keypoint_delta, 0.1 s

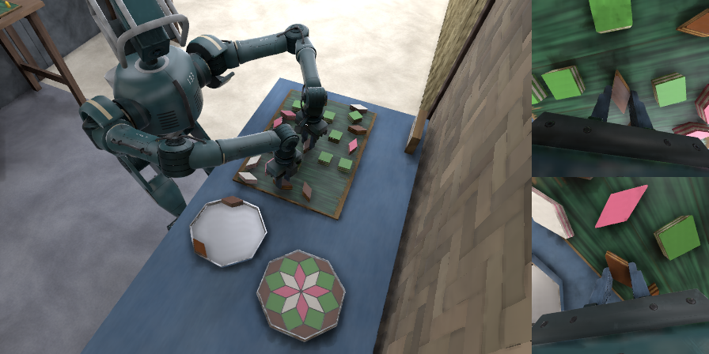R 54 865 627, 0 100 0, 73 0 68, 28. L 153 864 802, 0 100 0, -64 0 76, 28. Base. Camera 902, 0 80 60, 100 0 0

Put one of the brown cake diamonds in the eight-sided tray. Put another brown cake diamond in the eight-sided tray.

R500496500503500503497500497 L500496500503500497497500503 B500500500
